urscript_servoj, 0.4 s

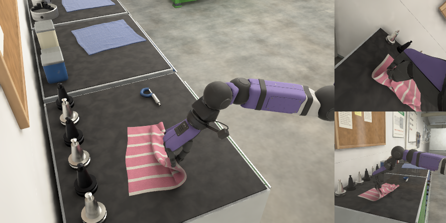R joints 28 21 83 -36 -65 14, 561 -182 1043, 0 0 -100, 100 -8 0, 0, tips 14 52 120, 18 63 123, 5 41 120, -13 49 119, -28 51 106. Torso joints 497. Base. Camera 809 362 1738, -28 -71 -64, -92 38 -1
servoj([0.4966, 0.3694, 1.4497, -0.6354, -1.1384, 0.2526])
rq_move(255)
set_thumb([0.014, 0.052, 0.120])
set_index([0.018, 0.063, 0.123])
set_middle([0.005, 0.041, 0.120])
set_ring([-0.013, 0.049, 0.119])
set_little([-0.028, 0.051, 0.106])
set_torso([0.497])
set_base([0.000, 0.000, 0.0000])

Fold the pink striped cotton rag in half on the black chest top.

servoj([0.4725, 0.5033, 1.1751, -0.5256, -1.0259, 0.0950])
set_thumb([0.023, 0.089, 0.090])
set_index([0.020, 0.036, 0.113])
set_middle([0.006, 0.034, 0.115])
